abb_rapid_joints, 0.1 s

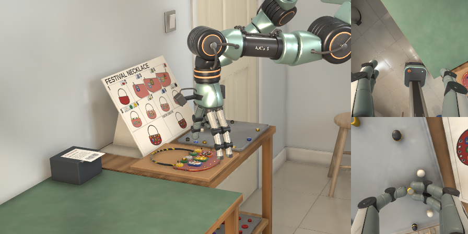R joints -20 45 65 56 -53 50, 239 -580 14, 0 0 -100, 31 -95 0, 5, tips 0 -13 130, 12 10 131, -12 10 131. L joints 41 -11 58 -9 -99 96, 614 134 243, 0 0 -100, 0 -100 0, 126, tips 0 75 145, 12 -74 147, -12 -74 147. Torso joints 945. Base. Camera 1195 1283 699, -38 -88 -29, -91 41 -4
T_ROB_R: MoveAbsJ [-20.3,44.9,64.8,55.7,-53.0,50.2], vmax, fine, tool0;
T_ROB_R: g_MoveTo 5.4;
T_ROB_R: Set_thumb [0.0,-12.6,130.0];
T_ROB_R: Set_index [11.5,9.8,130.7];
T_ROB_R: Set_middle [-11.5,10.1,131.2];
T_ROB_L: MoveAbsJ [40.9,-11.5,58.0,-8.8,-99.4,96.1], vmax, fine, tool0;
T_ROB_L: g_MoveTo 126.1;
T_ROB_L: Set_thumb [0.0,75.1,145.4];
T_ROB_L: Set_index [11.5,-74.1,146.5];
T_ROB_L: Set_middle [-11.5,-74.1,146.5];
Set_torso [945.0];
Set_base [0.0,0.0,0.0];

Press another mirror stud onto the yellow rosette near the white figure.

T_ROB_R: MoveAbsJ [-21.5,45.9,66.4,56.3,-53.2,51.2], vmax, fine, tool0;
T_ROB_R: g_MoveTo 1.9;
T_ROB_R: Set_thumb [0.0,-9.6,128.0];
T_ROB_R: Set_index [11.5,8.8,129.7];
T_ROB_R: Set_middle [-11.5,7.1,129.2];
T_ROB_L: MoveAbsJ [40.9,-11.5,58.0,-8.7,-99.4,96.1], vmax, fine, tool0;
Set_base [-0.2,-0.1,0.0];
